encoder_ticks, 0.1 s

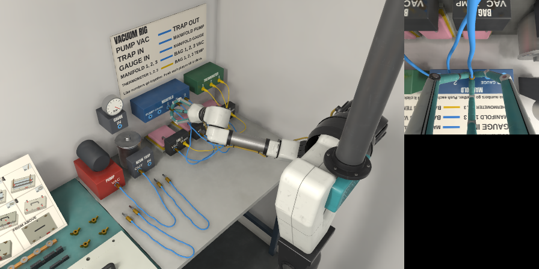R joints 21 29 -31 91 -12 -41 -9, 781 -286 194, 93 -5 -37, 24 85 47, 9, tips 0 -11 197, 10 6 198, -9 6 197. Torso joints 532. Base. Camera -149 555 1101, 51 -57 -64, -74 -67 0
2287,2374,1699,3085,1913,1586,1949,9,0,-11,197,10,6,198,-9,6,197,532,0,0,2048

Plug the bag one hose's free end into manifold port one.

2299,2371,1696,3069,1919,1589,1946,31,0,13,187,-23,-14,179,23,-13,180,532,0,0,2048
